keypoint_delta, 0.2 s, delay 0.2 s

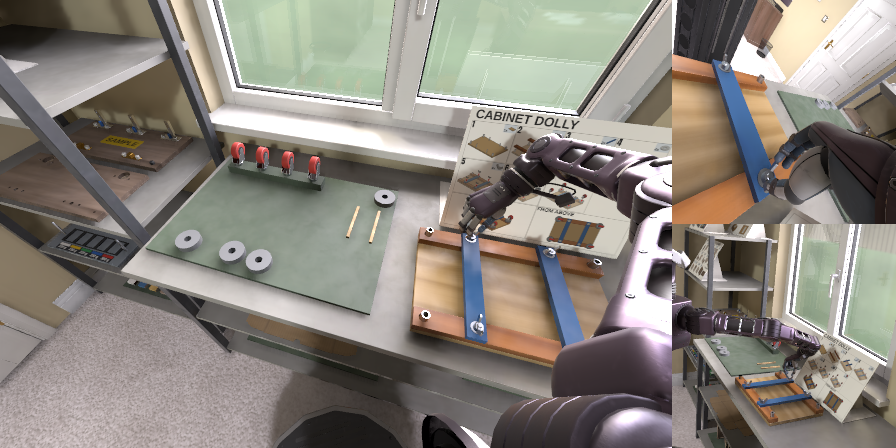R 319 478 398, -1 100 0, -96 -1 -29, 20, tips 13 22 104, 19 55 105, 5 55 105, -8 34 55, -18 32 50. Base. Head -15 49. Camera 561, 0 75 66, 100 0 0

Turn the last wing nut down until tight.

R501517498496499501506500500t499501500i500501500m500500500r500500500l501500500 B500500500 E501500
